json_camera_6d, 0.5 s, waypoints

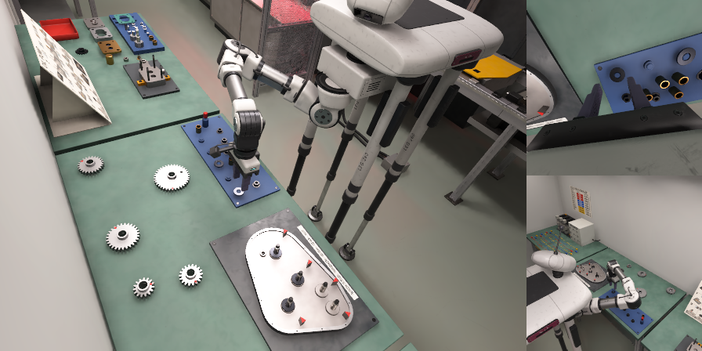R -70 17 1031, -13 68 72, -49 -68 55, 46. Base. Camera 832, 13 -68 -72
{"arm": {"position": [-0.070, 0.017, 1.031], "rotation": [-0.864, 0.274, -0.422, -0.485, -0.678, 0.553], "gripper": 0.046}, "base": [0.000, 0.000, 0.000]}

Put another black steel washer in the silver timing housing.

{"arm": {"position": [-0.078, 0.045, 1.072], "rotation": [-0.865, 0.281, -0.415, -0.485, -0.681, 0.549], "gripper": 0.046}, "base": [0.000, 0.000, 0.000]}
